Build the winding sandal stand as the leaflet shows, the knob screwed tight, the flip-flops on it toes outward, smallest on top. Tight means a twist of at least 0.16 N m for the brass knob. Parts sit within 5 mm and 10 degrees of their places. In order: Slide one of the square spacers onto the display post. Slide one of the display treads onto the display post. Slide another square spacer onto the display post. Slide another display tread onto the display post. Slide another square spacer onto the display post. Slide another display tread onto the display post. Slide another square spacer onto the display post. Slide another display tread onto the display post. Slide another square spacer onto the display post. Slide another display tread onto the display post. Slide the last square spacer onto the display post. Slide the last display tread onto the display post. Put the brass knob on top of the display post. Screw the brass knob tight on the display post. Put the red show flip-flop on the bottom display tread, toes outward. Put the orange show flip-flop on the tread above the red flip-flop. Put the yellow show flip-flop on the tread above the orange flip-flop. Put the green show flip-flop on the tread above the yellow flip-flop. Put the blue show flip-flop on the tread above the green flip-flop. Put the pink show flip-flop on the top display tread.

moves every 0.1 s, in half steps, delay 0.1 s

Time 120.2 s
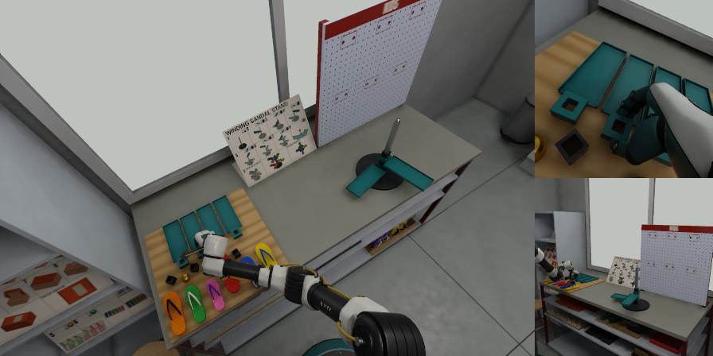C552 R400746353471595485452500588034t515523624i523572625m506572624r490540561l479540555e500707305

R504410501502502502500t503528491i498481495m500488497r500500497l500500498
R507394505502506502500t504532489i498479494m500486496l500500498
R512382508502510502500t504536486i498477493m500484494r500501498l500501498
R517378511502514500500t504538485i498476493m499483494r500501498
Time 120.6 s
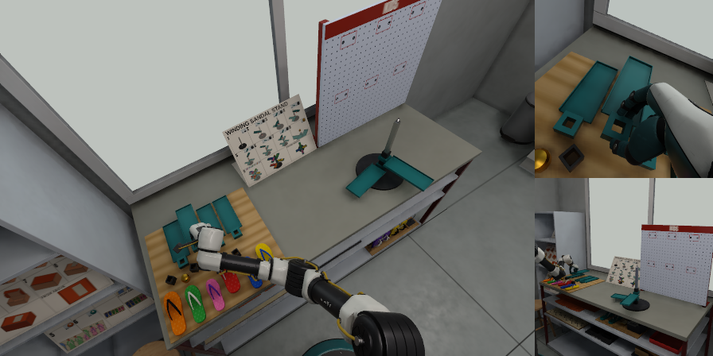C552 R401726354470595488456498590034t515523624i523572626m507572625r490540558l479540553e501703310

R520376514500516500500l500501499
R522378518500518500500r499501499l500501499
R523376519500518500500
R521372522500518500500
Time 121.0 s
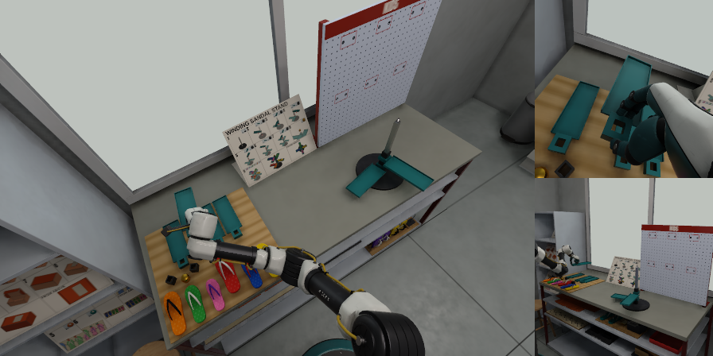C552 R405701358468594491468498595033t514523624i524572626m506572625r490541557l478541551e497695316

R519374522502518500500t505538485r500502499l500501499
R518380518502518500500
R520382518500518500500
R520400514500514500500
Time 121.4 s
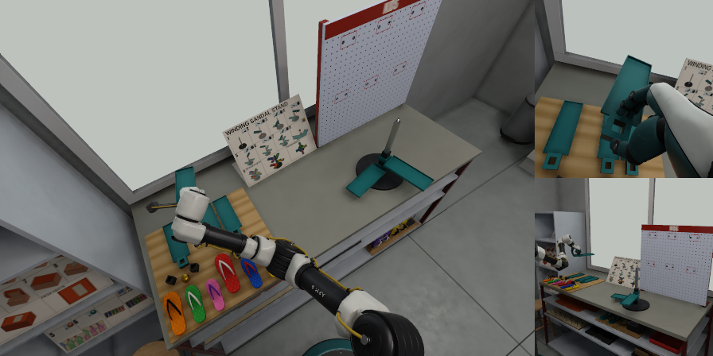C552 R409676363468594496481498598033t514523624i524572626m506572625r490543556l478542551e487683317

R514424509502510500500
R509454502502506500500
R504478499
hold
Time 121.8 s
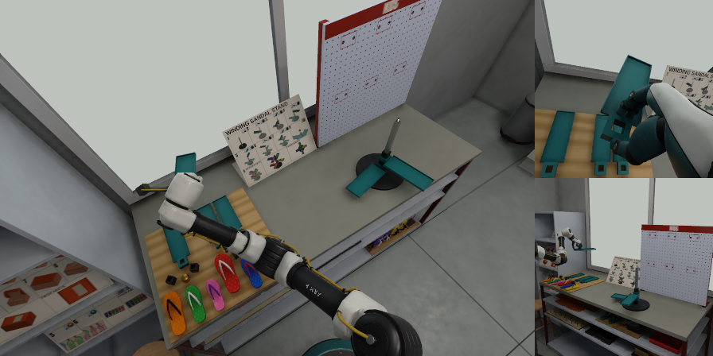C552 R410665365468595497486498599033t514523624i524572626m506572625r490543556l478542551e482677316

hold
hold
R503494497
hold
R503494495
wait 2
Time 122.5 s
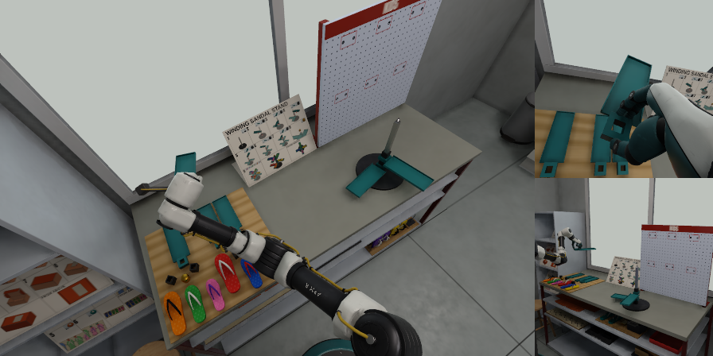C552 R410665364468595497486498599033t514523624i524572626m506572625r490543556l478542551e482677315

hold
B500499498
B498498491
R504496499 B496495480
B494492469
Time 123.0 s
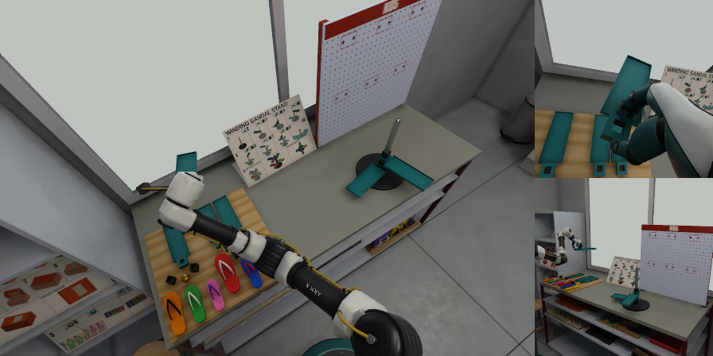C552 R412665366468595498487498599033t514523624i524572626m506572625r490543556l478542551e483677317

B493490460
B491488451
B489486443
Rt506538485i497476492 B487484435
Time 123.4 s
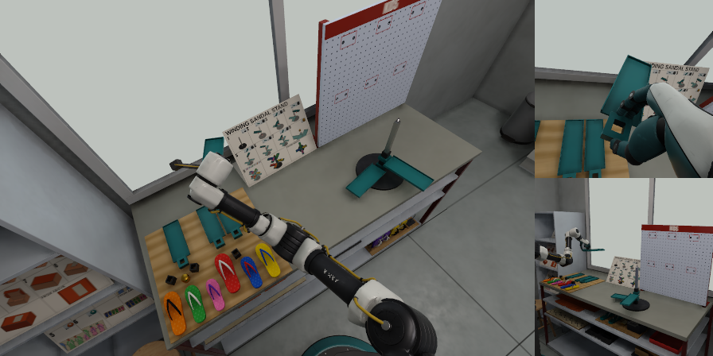C552 R434665385468595502499498600033t514523624i524572626m506572625r490543556l478542551e499677327

B486483430
B486482426
B485481422
B485481420
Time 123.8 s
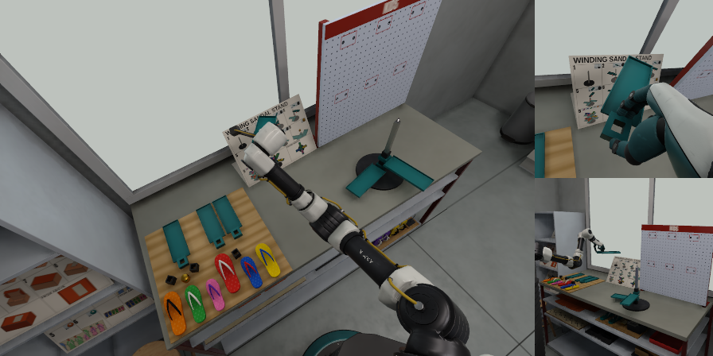C552 R485665414469595509522498597033t515523624i524572626m506572625r490543556l478542551e538677344

B485481422
B485482423
R499494496502502500500 B485483427
R499494494 B486483431
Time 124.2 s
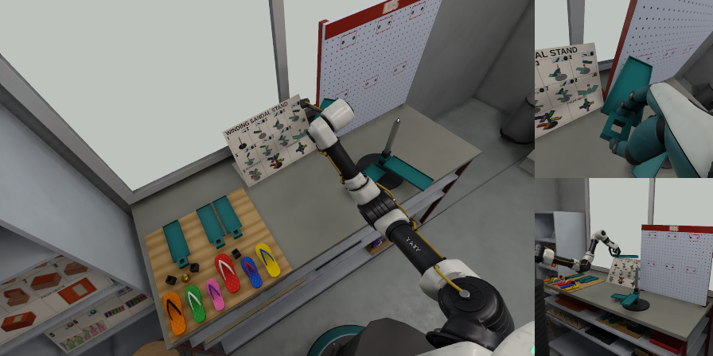C552 R540666430472595516545498589033t515523624i524572626m506572625r490543556l478542551e575677349

B488484437
B490486444
B491488451
B492490460
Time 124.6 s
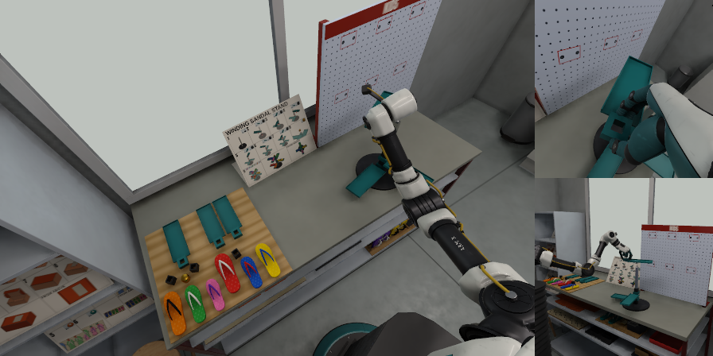C552 R581665433475595521560498580033t516523624i524572626m506572625r490543556l478542551e596677348

B494493470
B497496481
B499498491
hold
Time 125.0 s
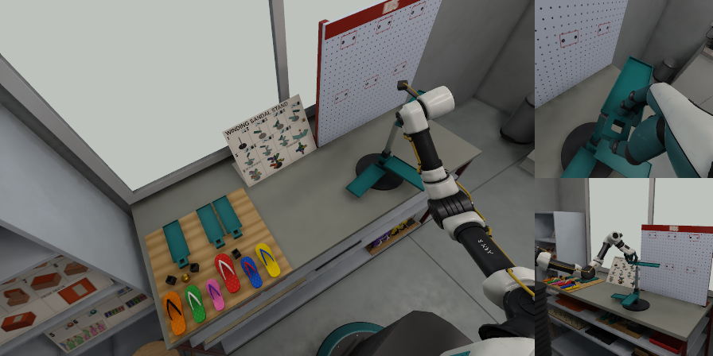C552 R604665431477594524567497574033t516523624i524572626m506572625r490543556l478542551e611677346

hold
R502496498
hold
hold
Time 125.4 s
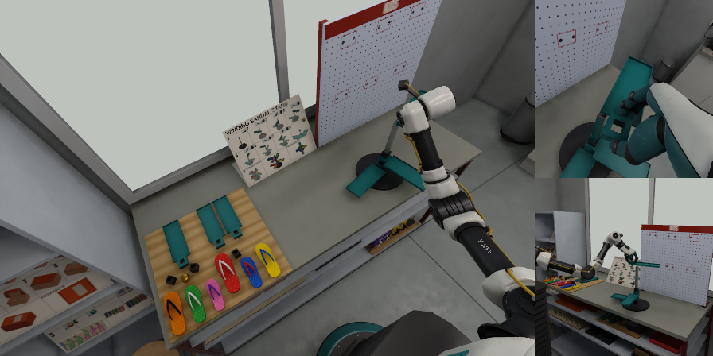C552 R604665432478595524568497574033t516523624i524572626m506572625r490543556l478542551e612677346

hold
hold
R499492515502506498500
R497486531501512496500
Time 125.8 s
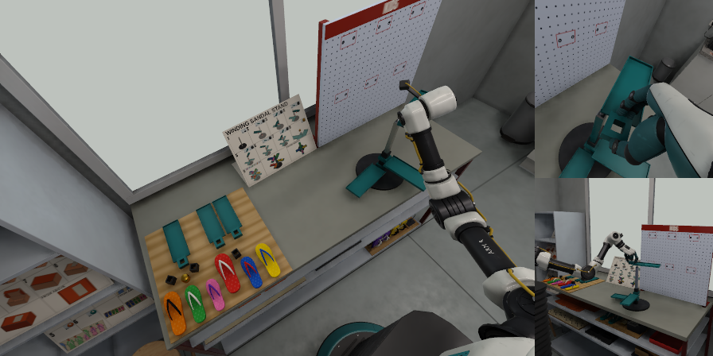C552 R605665432478595524568497573033t516523624i524572626m506572625r490543556l478542551e610677346

R494484544499514496500
R494488548501516494500
R496506536501512496500
R496524517502506498500
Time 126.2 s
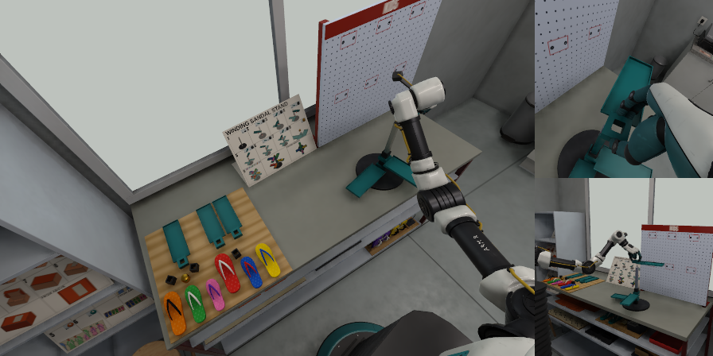C552 R604664442484595525575496566033t516523624i524572626m506572625r490543556l478542551e599668349

R501520504
Rt504538485
hold
hold
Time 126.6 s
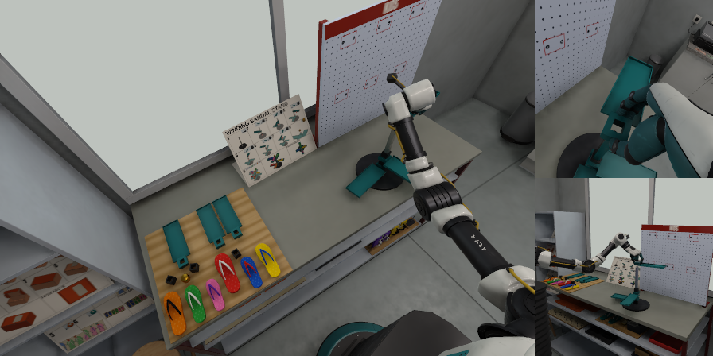C552 R604668444484595526576495565033t516523624i524572626m506572625r490543556l478542551e600669348

R497502495502500502500
R496508493505500503500
R499512494
R501512496502500502500
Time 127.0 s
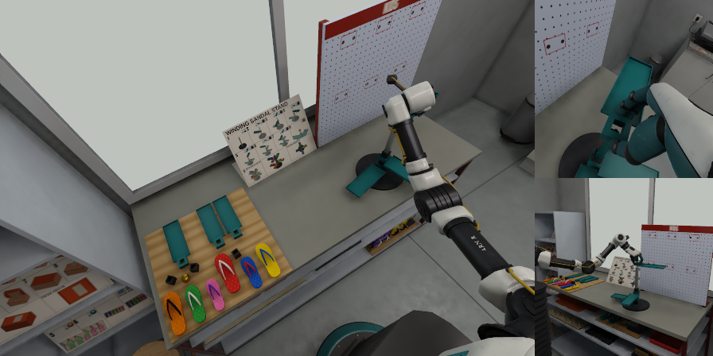C552 R604669443483595527576495565033t515523624i524572626m506572625r490543556l478542551e601671348

R501510496
R499510496
R499504496
hold
